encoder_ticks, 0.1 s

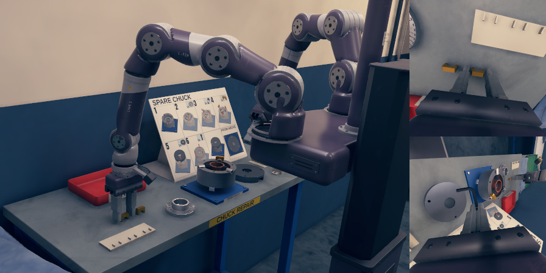R joints 22 26 58 76 53 55 -68, 389 -161 144, -2 71 -71, -1 71 71, 5. L joints 28 66 6 98 -1 11 -26, 405 374 21, 0 0 -100, -3 100 0, 37. Torso joints 859. Base. Camera -486 1050 616, 64 -71 -30, -73 -68 7
2293,2346,2708,2916,2649,2671,1276,5,2369,2796,2113,3161,2039,2171,1756,37,859,0,0,2048

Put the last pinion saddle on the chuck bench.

2293,2346,2708,2916,2649,2671,1276,0,2369,2780,2115,3175,2052,2166,1737,37,859,0,0,2048
